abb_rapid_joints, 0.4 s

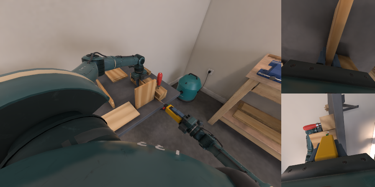R joints 46 14 -88 65 11 31 -52, 460 140 46, 18 98 0, 0 0 -100, 42. L joints 67 54 -82 57 84 -74 -98, 521 476 28, 0 1 -100, 98 -18 0, 15. Torso joints 436. Base. Head 43 46. Camera 86 53 545, 51 48 -72, 68 -73 0
T_ROB_R: MoveAbsJ [46.4,14.2,-88.5,65.4,10.6,31.3,-51.9], vmax, fine, tool0;
T_ROB_R: g_MoveTo 41.8;
T_ROB_L: MoveAbsJ [67.4,54.1,-81.8,56.8,84.0,-74.4,-97.8], vmax, fine, tool0;
T_ROB_L: g_MoveTo 14.7;
Set_torso [436.1];
Set_base [0.0,0.0,0.0];
Set_head [43.0,45.9];

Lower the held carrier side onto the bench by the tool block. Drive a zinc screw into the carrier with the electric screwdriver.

T_ROB_R: MoveAbsJ [46.6,13.4,-88.5,64.6,10.6,31.3,-51.7], vmax, fine, tool0;
T_ROB_R: g_MoveTo 32.0;
T_ROB_L: MoveAbsJ [66.3,53.0,-82.0,54.9,84.5,-73.5,-98.8], vmax, fine, tool0;
T_ROB_L: g_MoveTo 0.1;
Set_base [0.1,0.0,0.0];
